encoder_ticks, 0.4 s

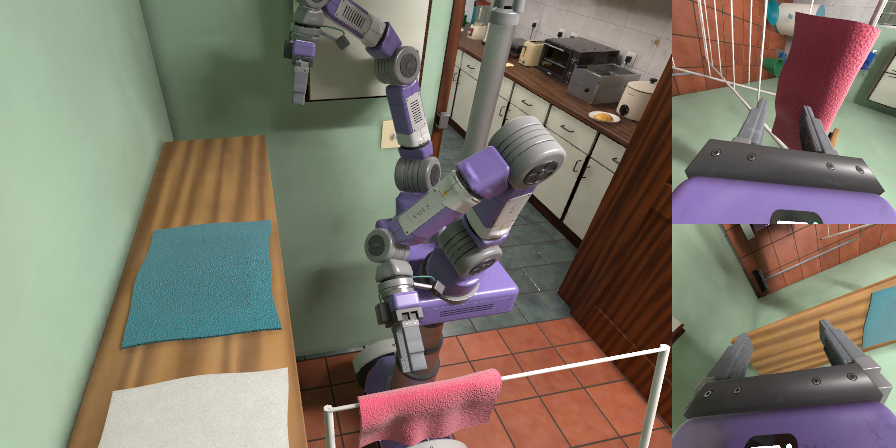R joints -44 13 -22 54 -15 111 26, 380 -151 1539, 16 7 -98, 17 98 10, 94. L joints 14 -3 5 144 -89 75 50, 261 437 1243, 0 85 -53, 0 53 85, 46. Torso joints 387. Camera 488 837 1883, -16 -78 -60, -98 19 1
1543,2195,1800,2657,1883,3315,2342,94,2202,2016,2099,3682,1036,2903,2616,46,387

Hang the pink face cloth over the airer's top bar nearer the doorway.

1543,2195,1800,2657,1883,3315,2342,94,2151,2023,2152,3673,1119,2964,2618,70,387
